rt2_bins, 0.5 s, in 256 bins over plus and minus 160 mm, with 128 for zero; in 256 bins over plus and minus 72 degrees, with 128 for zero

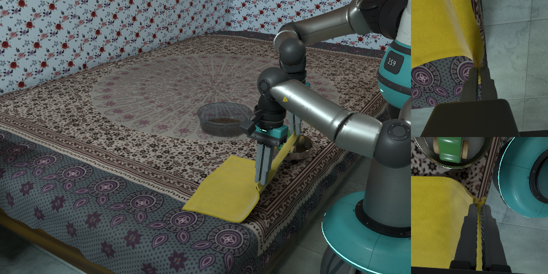R 256 -135 145, -13 1 -99, -80 59 11, 5. L 426 96 143, 6 1 -100, -69 72 -3, 4. Camera 723 960 689, -17 -88 -44, -98 19 0

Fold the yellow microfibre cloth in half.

0 174 94 88 143 140 128 241 171 95 89 129 113 128 248
